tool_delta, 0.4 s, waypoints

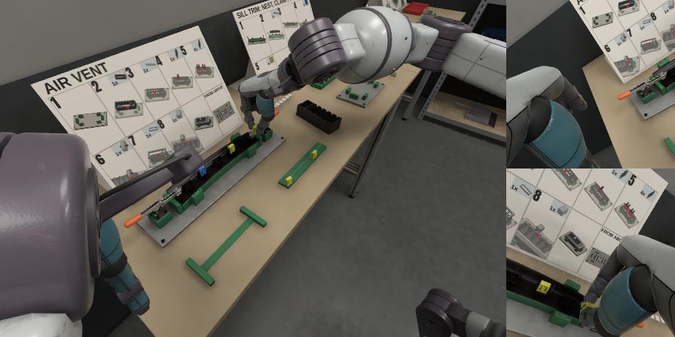R 6 392 534, -5 100 5, -67 -7 74, 0, tips 21 44 153, 24 70 154, 9 56 79. L -187 309 139, 0 100 0, 78 0 -63, 83, tips 21 14 152, 22 -126 154, 9 -54 93. Camera 493, 0 72 70, 100 0 0

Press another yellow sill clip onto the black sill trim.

R522518517499501497500t501513496i502487495m500500500 L501500499501499499499t500500500i500497499m500500500
